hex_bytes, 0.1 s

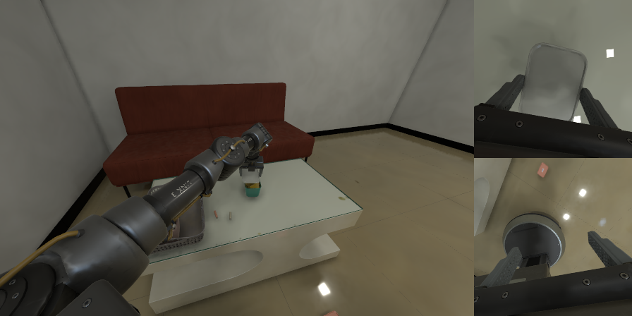R 331 234 14, 0 100 0, 88 0 -48, 110. L 72 498 689, 2 95 30, 100 0 -4, 91. Camera 1038, 0 50 87, 100 0 0

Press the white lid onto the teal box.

8008008008008008000007FF80D7FA80A7FD7EA435
